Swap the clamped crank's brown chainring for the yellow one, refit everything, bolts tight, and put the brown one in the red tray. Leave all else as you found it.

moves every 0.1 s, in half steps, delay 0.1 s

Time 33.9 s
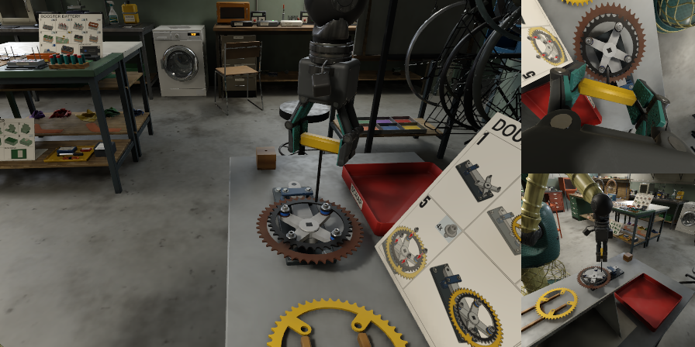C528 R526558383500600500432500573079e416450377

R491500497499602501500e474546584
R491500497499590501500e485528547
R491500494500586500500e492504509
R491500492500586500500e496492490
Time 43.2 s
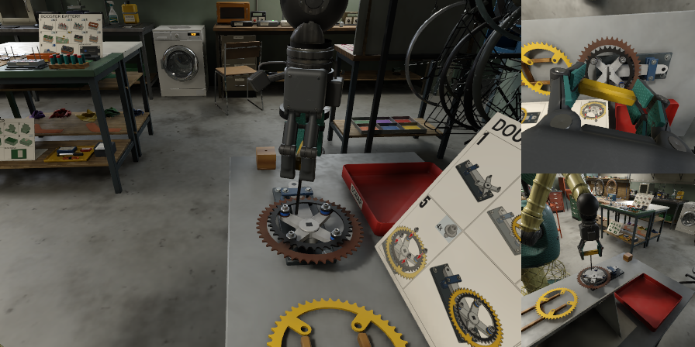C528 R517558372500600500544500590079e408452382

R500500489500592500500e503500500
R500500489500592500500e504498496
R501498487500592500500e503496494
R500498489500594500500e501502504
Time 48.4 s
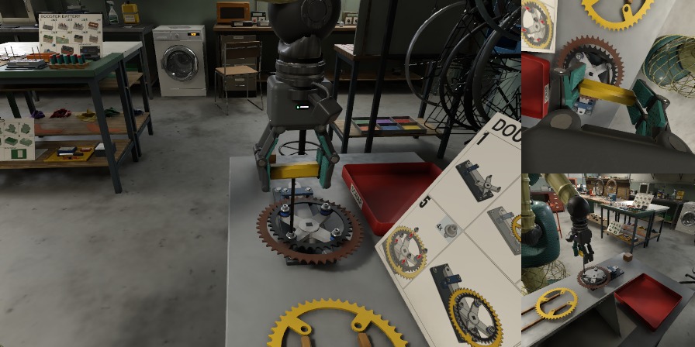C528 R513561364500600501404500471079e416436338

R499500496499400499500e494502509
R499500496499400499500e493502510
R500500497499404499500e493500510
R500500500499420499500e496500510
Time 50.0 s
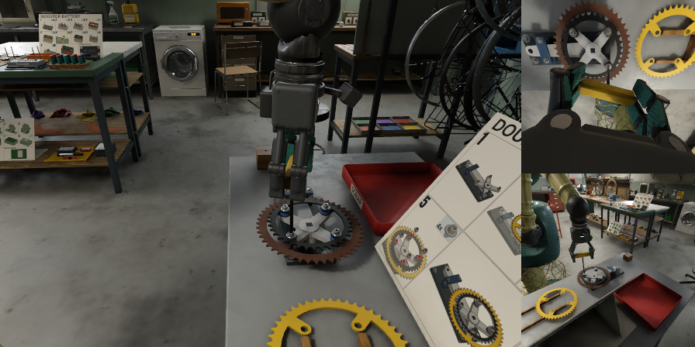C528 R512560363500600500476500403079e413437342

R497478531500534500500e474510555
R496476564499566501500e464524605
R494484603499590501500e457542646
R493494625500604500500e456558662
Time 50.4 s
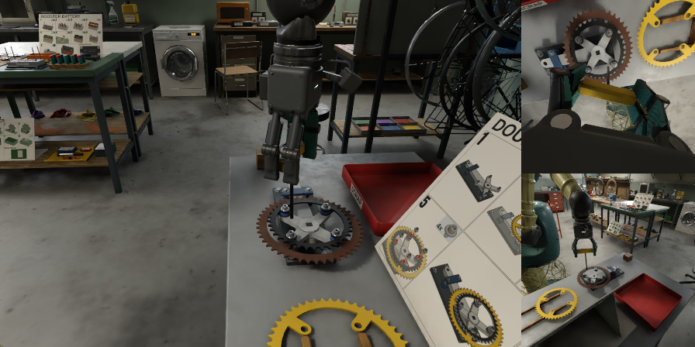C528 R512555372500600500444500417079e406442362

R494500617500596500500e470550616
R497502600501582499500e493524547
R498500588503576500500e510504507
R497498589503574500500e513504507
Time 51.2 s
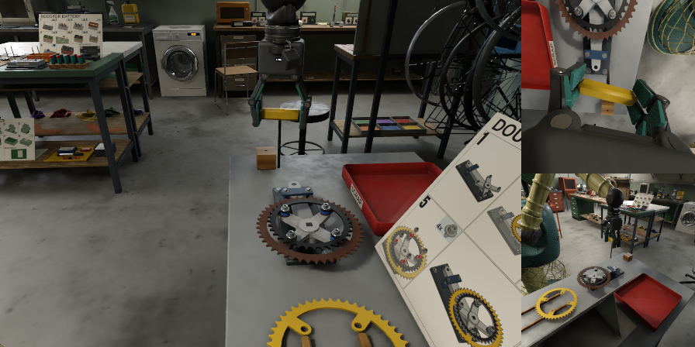C528 R510556415500600499403500522079e404451382

R498498585503576500500e517512517
R497500586500574500500e521514515
R497500586500574500500e521516521
R497502586501576499500e524514518
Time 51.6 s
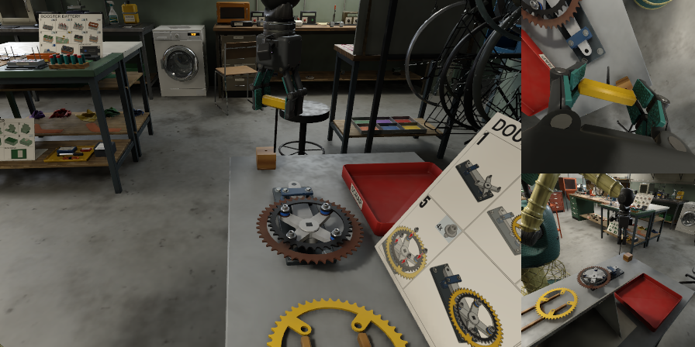C528 R509556436500600499436501577079e409456389

R495512588503576500500e526520522
R497520586503576500500e524528532
R498532568501560499500e527522524
R497544534501530499500e524510510
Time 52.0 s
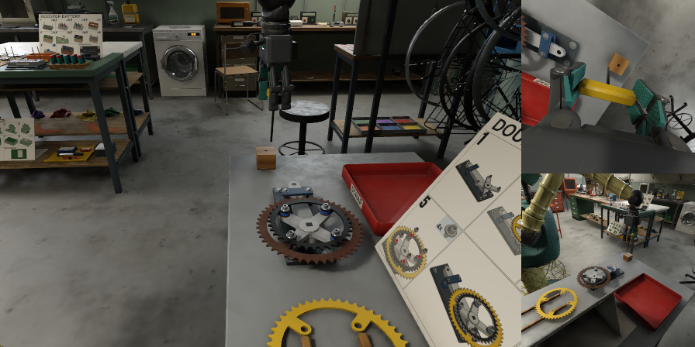C528 R509559455500600499487501599079e414461395

R496538507503510500500e516506504
R497516500e506502500
hold
hold
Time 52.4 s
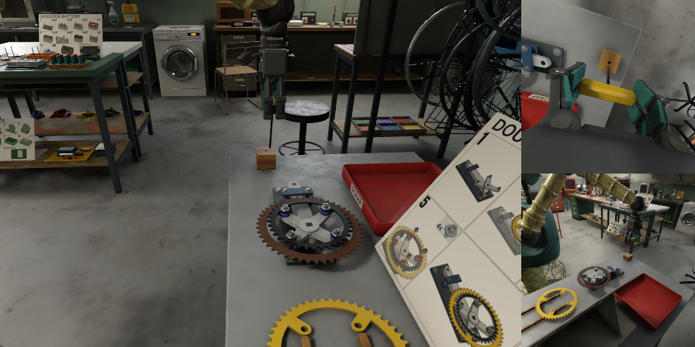C528 R508565458500600500496500600079e416462395

hold
hold
R490502496500500494500e493488487
R480502495501500490500e484478476
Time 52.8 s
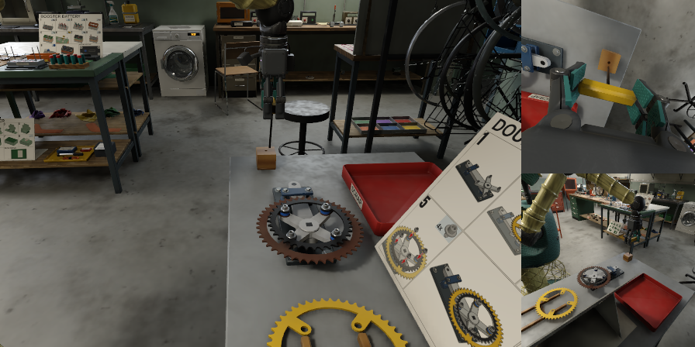C528 R507566458501600500496500600079e416461394

R480502495e483484483
R486504497500500497500e490494496
R496506501
R499504499
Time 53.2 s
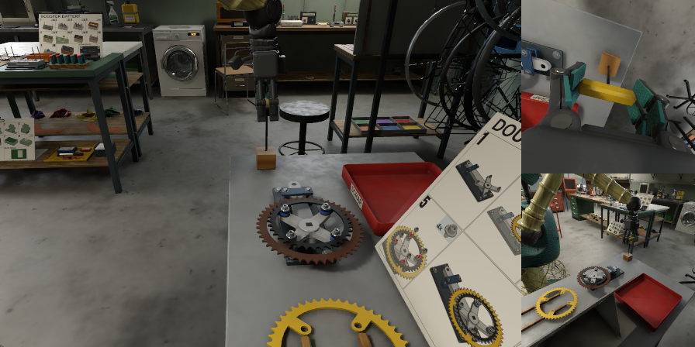C528 R505567457505600501496500600079e413459392

R499504499
R499504499
R500504500
hold
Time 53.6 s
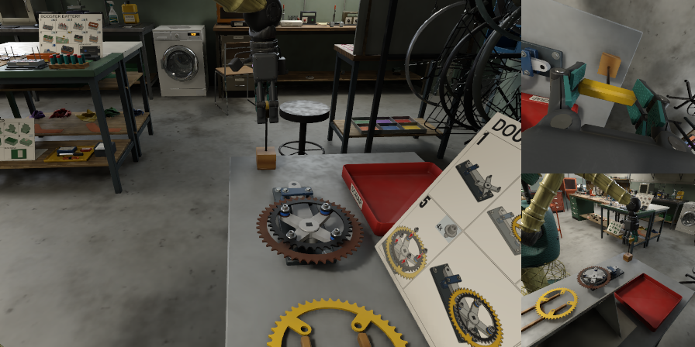C528 R504568457505600501496499600079e413459392

hold
R500508500
R500518500
R499530499
R499534499
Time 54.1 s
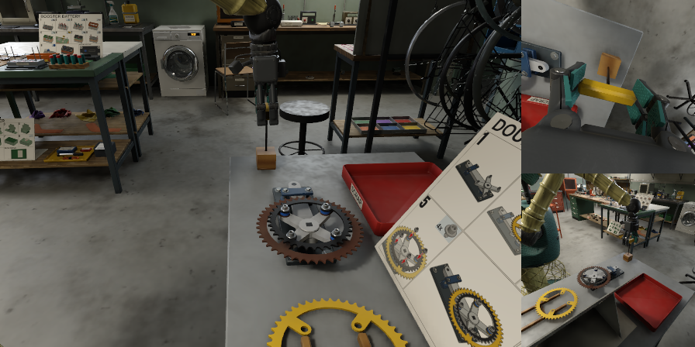C528 R504570457505600501496499600079e414459393

R501528499
R501520499
R499512499
R499506499
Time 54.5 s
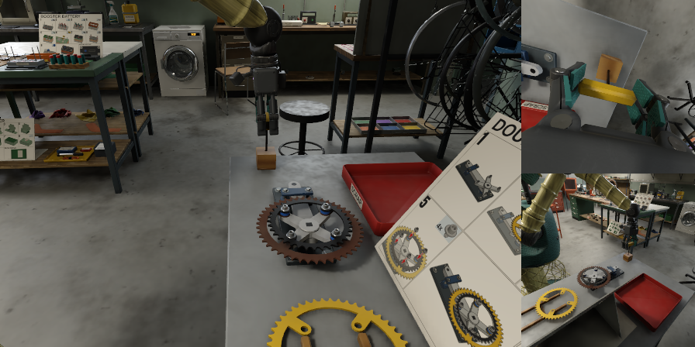C528 R505576457505600501496499600079e416461395

R499502499
hold
hold
hold
R499500499500500500527
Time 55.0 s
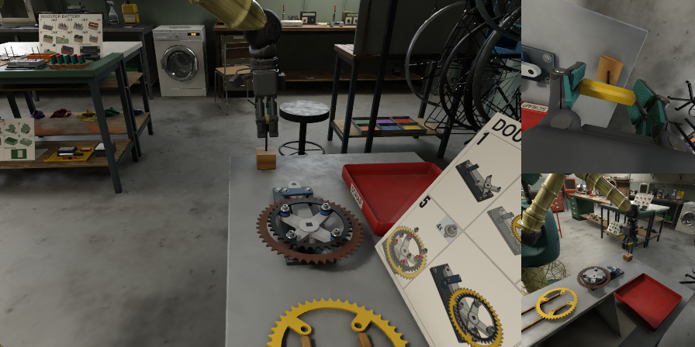C528 R504577457505600501496499600079e416461395

hold
hold
hold
R499494501497500503500
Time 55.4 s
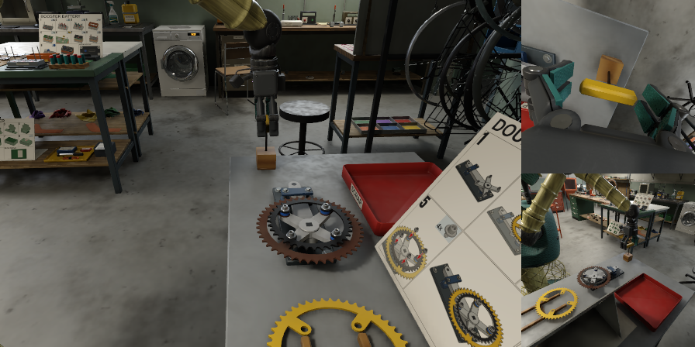C528 R504577457505600501496499600106e416461395

R499482501497500509500
R500468500499500510500
R500454500
R500440497
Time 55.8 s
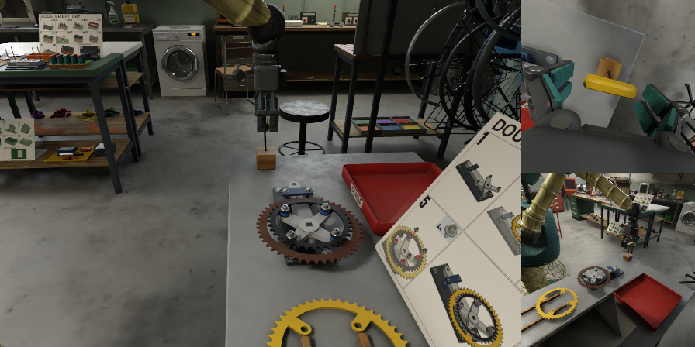C528 R505572457500600500496500600106e418460392

R500426497500502500500
R510432467500526500460
R525452418500564500460
R534474379500592500460e458492495
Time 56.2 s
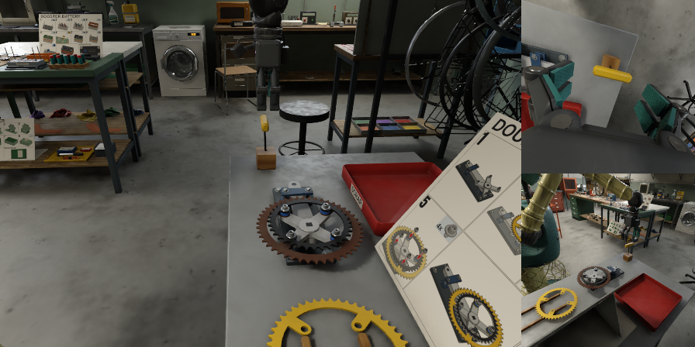C528 R506558452500600500510500599096e412456388

R534488368500604500460e473488485
R533498367499608501460e487488482
R536502364499610501471e497490486
R534502365497608500500e501492487
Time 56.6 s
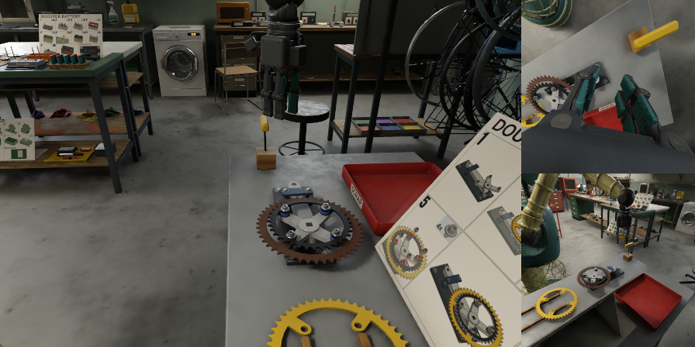C528 R513556427500600501571500570026e409454385

R531500368497608500500e499500501
R530498372499608499500e503504508
R529500380499606499500e513500498
R529500380497606500500e520508508
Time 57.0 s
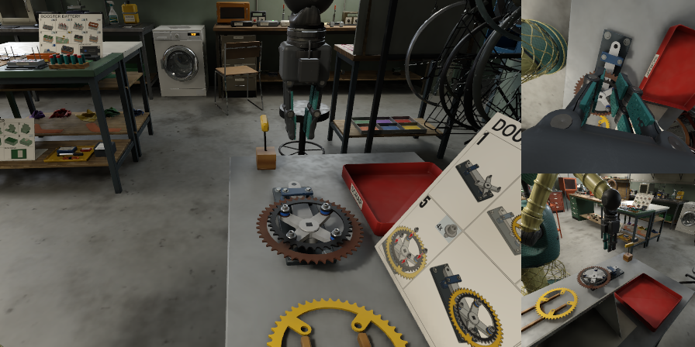C528 R520555398500600501600500496021e409452384

R531502380499608501500e524524529
R532512391497604500500e534532539
R529532402497594500500e547536541
R522562426497570500500
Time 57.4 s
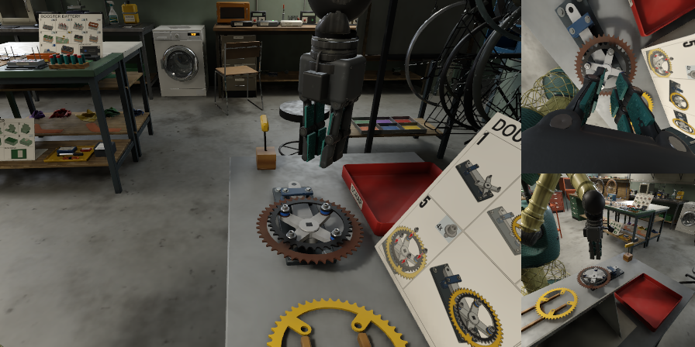C528 R527557370500600501560501420021e418457389

R512598462497536500500
R503610489
R499590499
R497560500499498499503
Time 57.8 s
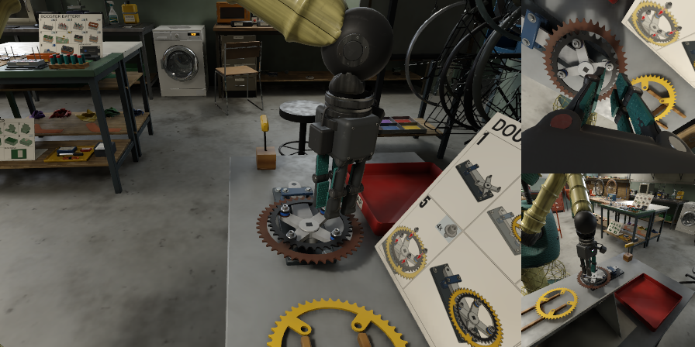C528 R529575362499600500538501408022e427463393

R497536500
R499520504500500500493
R500512503
R500508503
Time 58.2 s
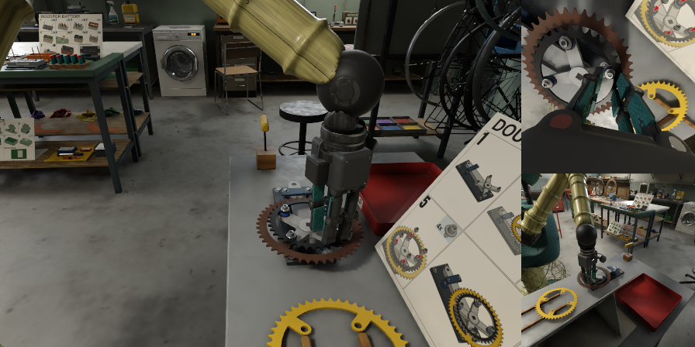C528 R529585362499600500539500408017e431465394

hold
hold
R499498499
hold
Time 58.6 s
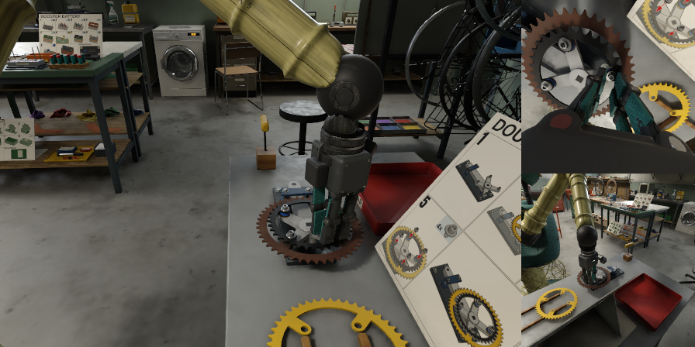C528 R529585363499600500539500408017e431465394

hold
hold
R503500497500466500491
R504500493501428499500
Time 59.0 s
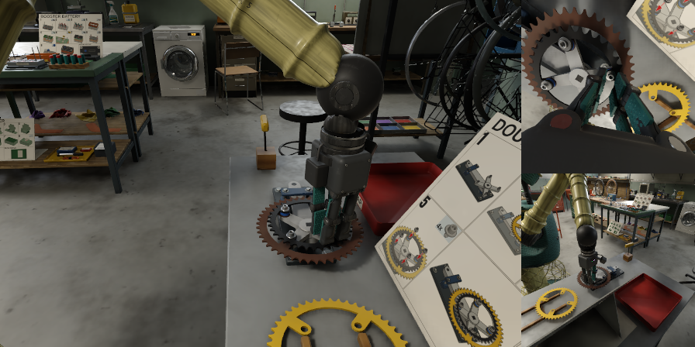C528 R530585362500600500548500412014e432464392

R507498490501404499500
R510498490500390500500
R513498493500384500500
R514498494500384500497
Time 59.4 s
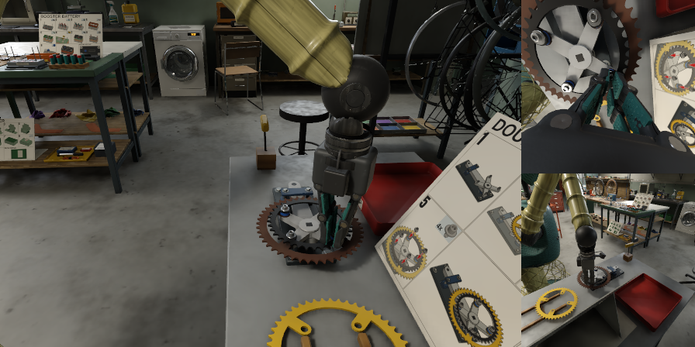C528 R532585361500600500596500473009e437454372

R514498497500384500500
R513498501500384500500
R513498504501384499500
R511498506503384500500e540486385
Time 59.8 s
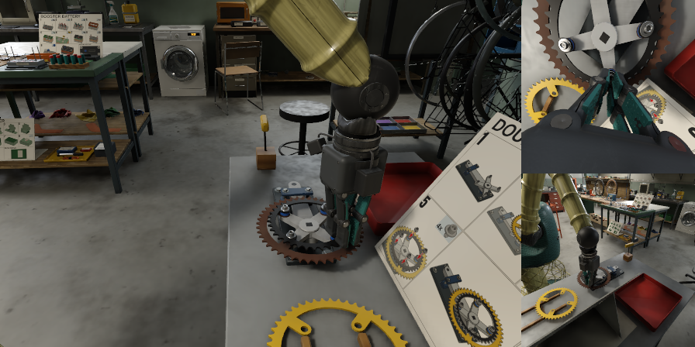C528 R535585361500600499582500557009e445448351

R510498510501384501500e543492385
R506498511501384501500
R504498513503384500500
R502498513503384500500
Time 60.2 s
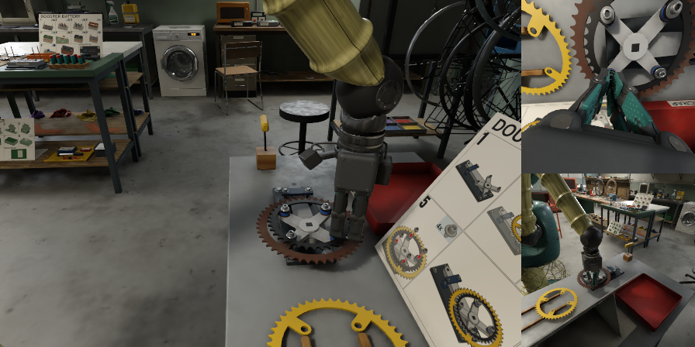C528 R536585364500600499507501600009e454448328

R499498513503386500500
R494498511501386501500e543524396
R493498510500390500500e532522419
R490498507503396500500e512510462
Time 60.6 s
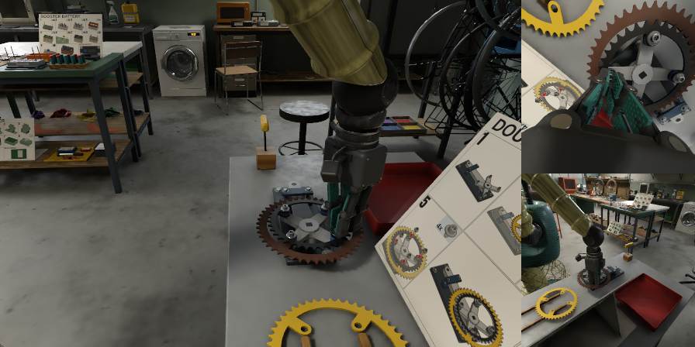C528 R535585366500600499436501577009e460451312

R489498506503400500500e499498493
R487498504500400500500e494496503
R487498502499400501500e492496506
R487498502499402501500e489494509
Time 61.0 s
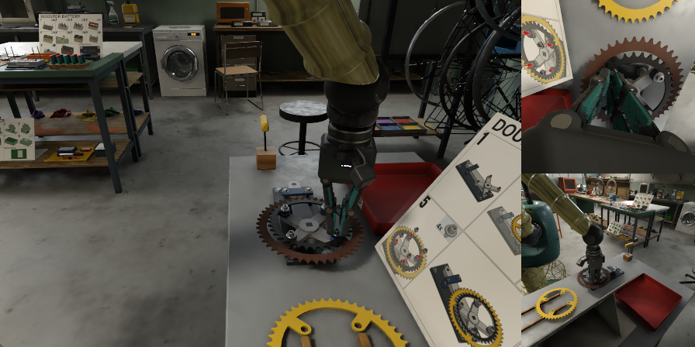C528 R533585367500600500400500502008e460451308

R487500499500402500500e487492510
R487500496500402500500e486490511
R489500494499404501500e485490513
R490500493499406501500e486492511
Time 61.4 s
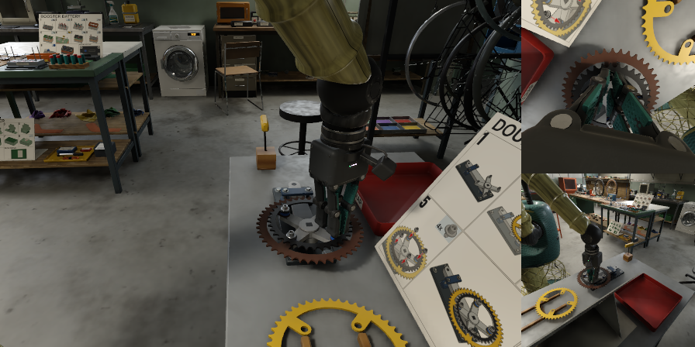C528 R530585367500600500425500434008e458449310

R491500492500406500500e486492511
R493500490500408500500e487492510
R496500490499420501500e492496509
R497500492499438501500e493498507
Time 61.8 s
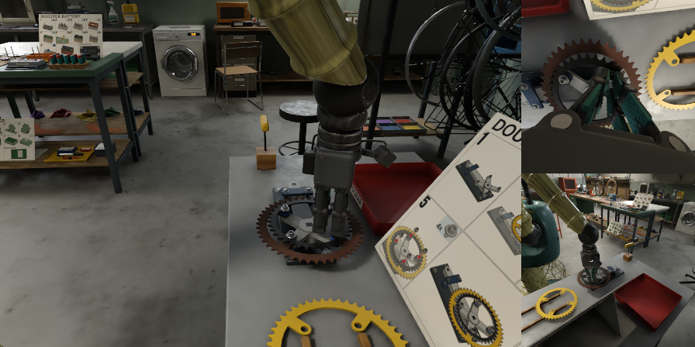C528 R529585365500600500483500402008e455448312

R499500496500466500500e497498506
hold
hold
R499500499499500501500
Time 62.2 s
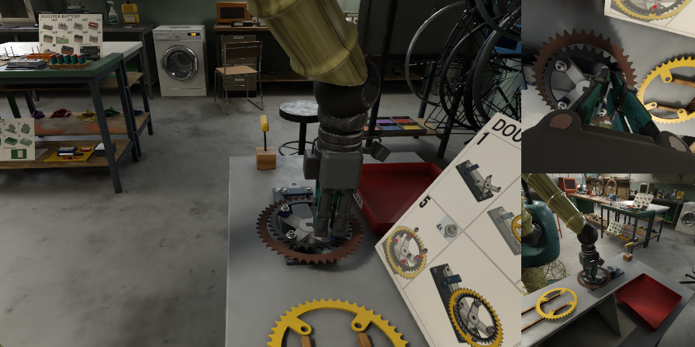C528 R529585364500600500498500400008e454447313

hold
hold
R499500504500534500509
R500500508500572500500
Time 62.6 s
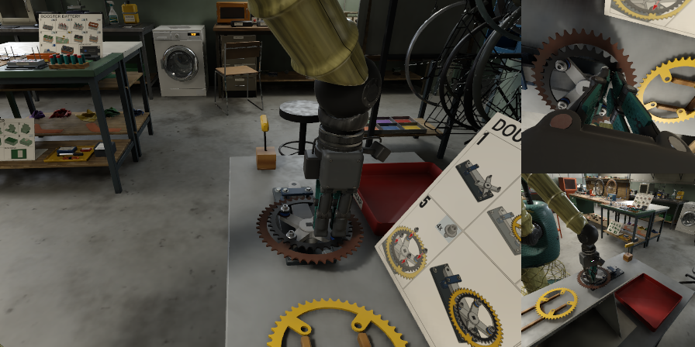C528 R529585364500600500488500401009e454447315

R503500511500596500500e467490602
R507500513500610500500e463494618
R510498513499616499500
R513498510499616499500
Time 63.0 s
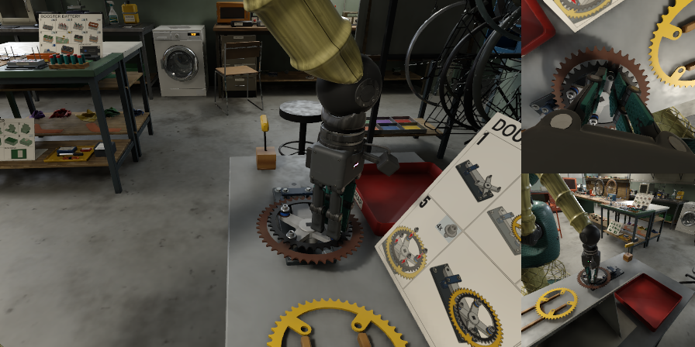C528 R531585367500600500421500439017e446446339

R513500507500616500500
R513500504500616500500e477524609
R514500500500616500500e476530611
R513500498500614500500e480536606
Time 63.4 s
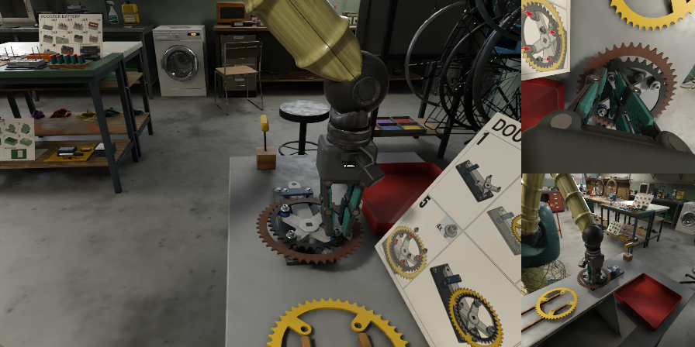C528 R533585367500600500401500513017e442449356

R511500494500614500500e483540601
R511500489500616500500e484544596
R510500487500616500500e487548591
R507498487500616500500e488552586
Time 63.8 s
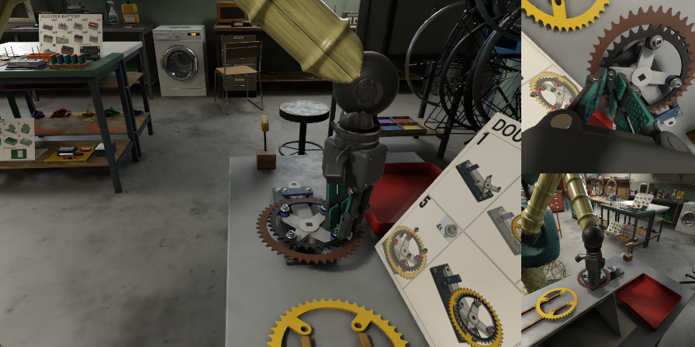C528 R536585366500600500456500590017e438460383

R503498486500616500500e488556584
R498500484499614499500e491558578
R496500484497614500500e494558572
R493500485500616500500e494560567
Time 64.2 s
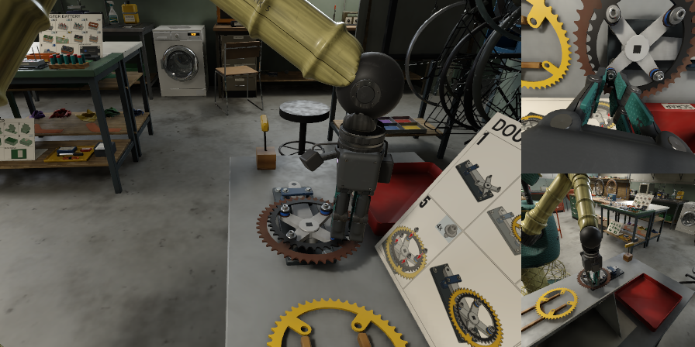C528 R536585362500600500541500591017e436472400

R490502487500616500500e493562564
R487502490500616500500e492560559
R486500494500614500500e492558554
R486500497500612500500e491558550
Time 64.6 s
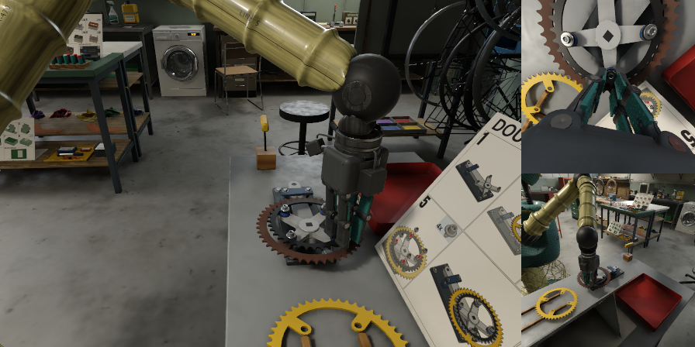C528 R534585360500600500593500536017e434482411

R486500500500610500500e492558545
R486500503500610500500e492558543
R486500506500608500500e490556538
R487500507500606500500e492554534
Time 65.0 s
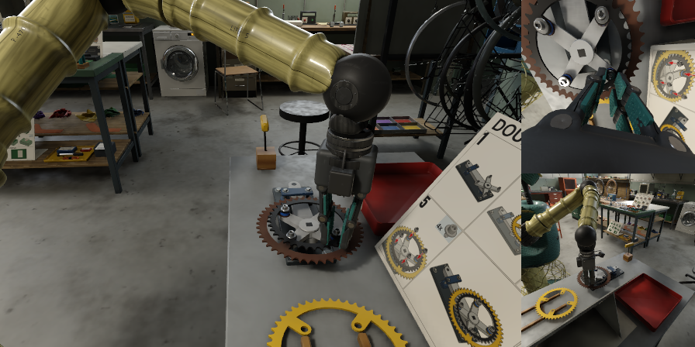C528 R531585361500600500584500446017e431498423

R490500507500596500500e495546528
R493500507500578500500e496536521
R496500504500550500500e499524513
R497500503500520500500
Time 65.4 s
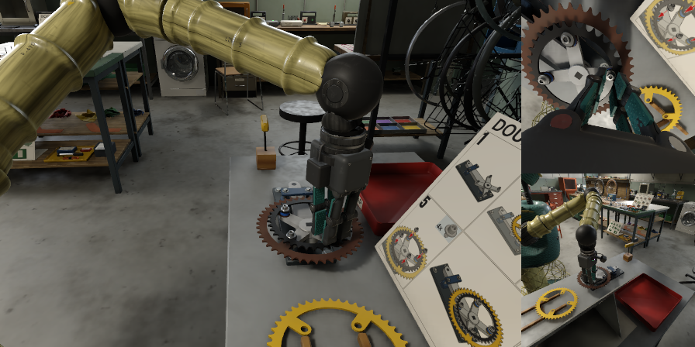C528 R529585362500600500540500408017e430506428

R500500503
hold
hold
hold
R499500499
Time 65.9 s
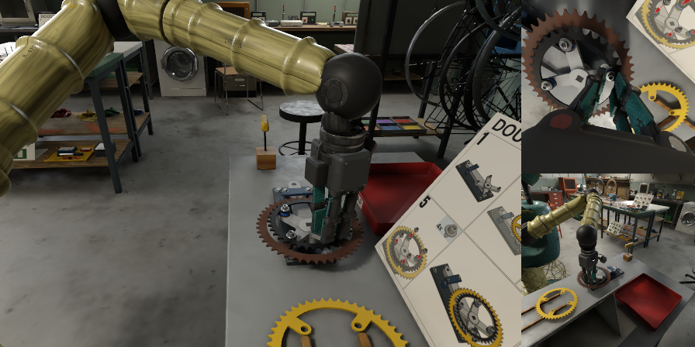C528 R529585363500600500539500408017e430506428

R499500496
R500500497
hold
hold
R500500500500496500490
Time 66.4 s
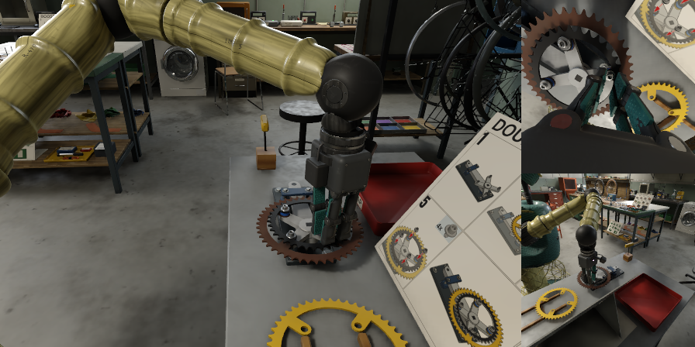C528 R529585362500600500539500408017e430506428

R501500496500466500500
R504498493500434500500e505468480
R507498490500412500500e508460474
R510498490500398500500e510452467
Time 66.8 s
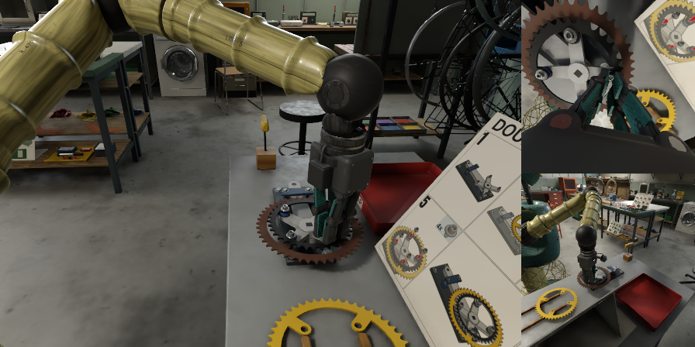C528 R530585362500600500567500426009e431500424

R511498491500392500500e511446463
R514498494500390500500e512444459
R514498497500390500500e510442456
R514498500500390500500e508442452
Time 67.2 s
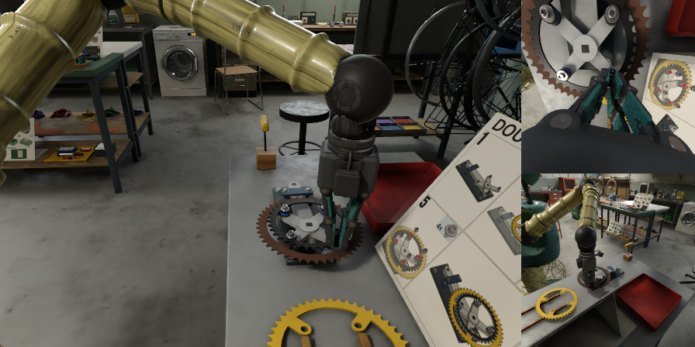C528 R533585360500600500600500499009e434488416

R513498504500388500500e508442449
R513498507501386499500e507442445
R510498510501384499500e505440441
R509498511501384499500e507438436
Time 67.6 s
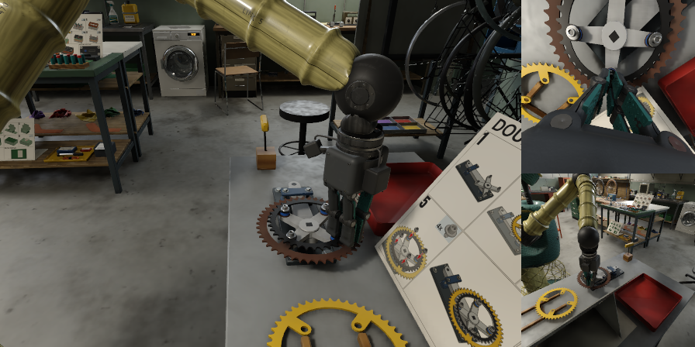C528 R535585361500600500574501567008e435479407

R504498513501384499500e508438429
R502498513501384501500e508440424
R499500513501384501500e509442419
R494500511503384500500e511442412
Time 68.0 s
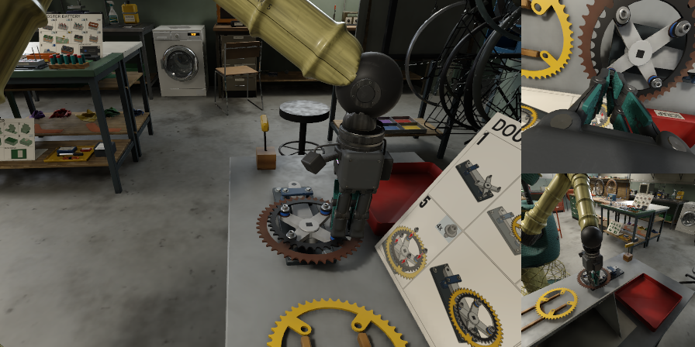C528 R536585364500600499495501600008e437466393

R492500511503384500500e512444408
R489500509501384501500e515450402
R487500504500384500500e516454398
R486500503501384501500e519458392
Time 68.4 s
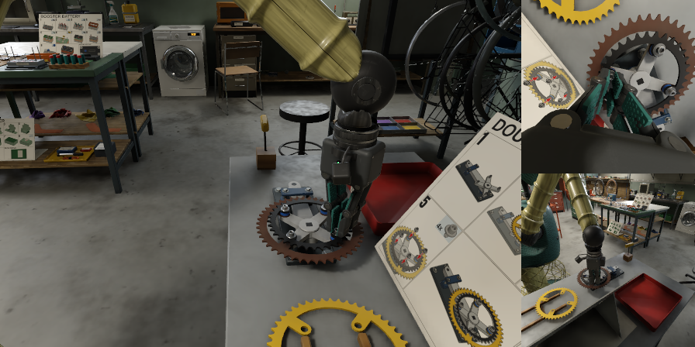C528 R535585367500600499419500559008e439455374

R486500500501384501500e524464389
R486500494501384501500e526470385
R486500492501384501500e529478382
R487500490501384501500e531486382
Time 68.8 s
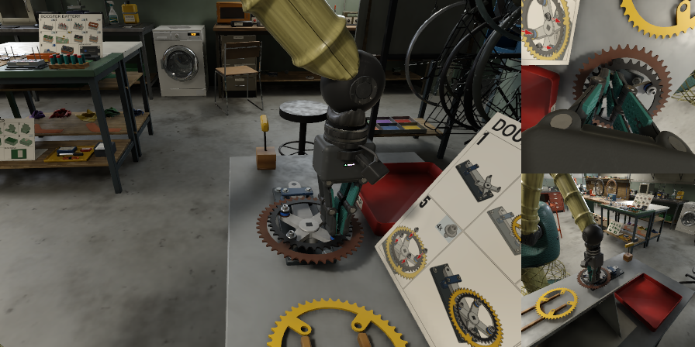C528 R531585367501600499407500464008e444446345

R490500487501384501500e536494381
R491500486500386503500
R496500487500398503500
R497500489501420501500
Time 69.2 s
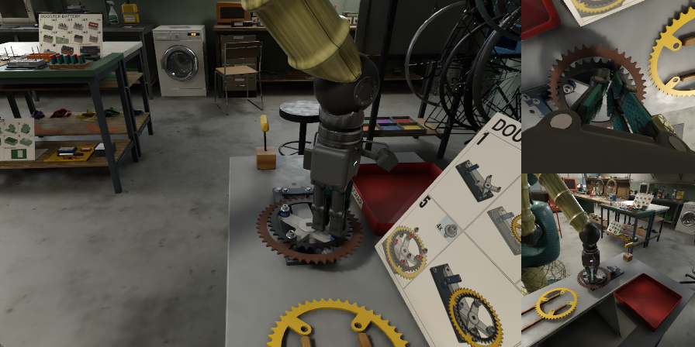C528 R529585365500600500467500406008e452446321

R499500493500450500500
R500500497500480500500
hold
hold
